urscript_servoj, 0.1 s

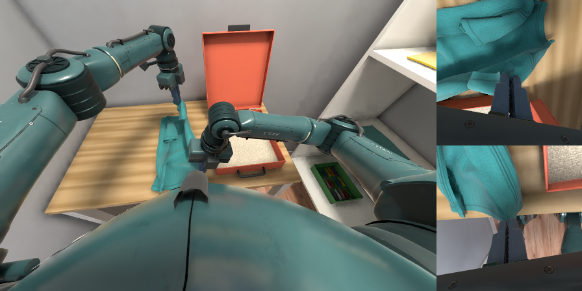R joints 60 25 -74 121 -113 88 88, 327 11 120, 1 29 -96, 3 -96 -29, 2. L joints 91 1 -97 30 97 -87 -84, 633 90 170, 0 0 -100, 92 -38 0, 4. Torso joints 413. Base. Camera 103 -10 532, 60 -8 -80, -13 -99 0
servoj([1.0502, 0.4290, -1.2983, 2.1098, -1.9738, 1.5436, 1.5301]) # right
rq_move(251) # right
servoj([1.5852, 0.0209, -1.6935, 0.5203, 1.6854, -1.5242, -1.4674]) # left
rq_move(247) # left
set_torso([0.413])
set_base([0.000, 0.000, 0.0000])

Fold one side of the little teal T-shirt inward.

servoj([1.0787, 0.4230, -1.2523, 2.1383, -1.9254, 1.5507, 1.5286]) # right
rq_move(244) # right
servoj([1.6601, 0.0144, -1.7881, 0.5458, 1.7320, -1.5528, -1.5394]) # left
rq_move(255) # left
set_base([0.000, 0.000, 0.0001])
